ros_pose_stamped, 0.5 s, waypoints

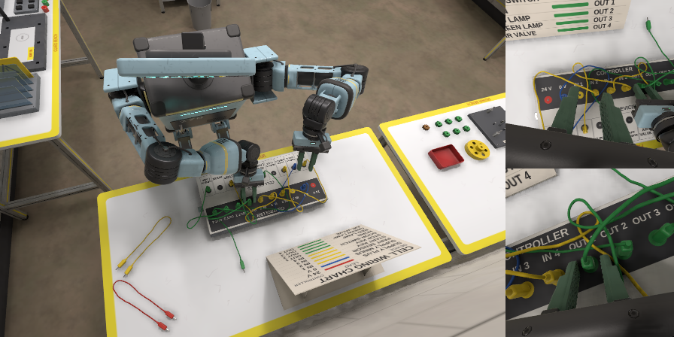R 458 87 71, 57 -10 -81, -17 -98 0, 28. L 474 266 282, 40 -15 -90, -35 -94 0, 28. Base. Camera 802 -81 1056, -42 20 -88, 31 95 7
right_pose: {position: {x: 0.4584, y: 0.0868, z: 0.0713}, orientation: {x: 0.949, y: -0.083, z: 0.304, w: 0.028}}
right_gripper: {position: 0.0278}
left_pose: {position: {x: 0.4738, y: 0.2661, z: 0.2821}, orientation: {x: 0.961, y: -0.171, z: 0.216, w: 0.039}}
left_gripper: {position: 0.0278}
base: {forward: 0.0000, left: 0.0000, turn_left: 0.000}

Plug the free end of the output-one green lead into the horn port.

right_pose: {position: {x: 0.4495, y: 0.0886, z: 0.0886}, orientation: {x: 0.950, y: -0.076, z: 0.300, w: 0.025}}
left_pose: {position: {x: 0.4735, y: 0.2654, z: 0.2818}, orientation: {x: 0.961, y: -0.169, z: 0.216, w: 0.037}}
base: {forward: -0.0007, left: -0.0002, turn_left: 0.000}
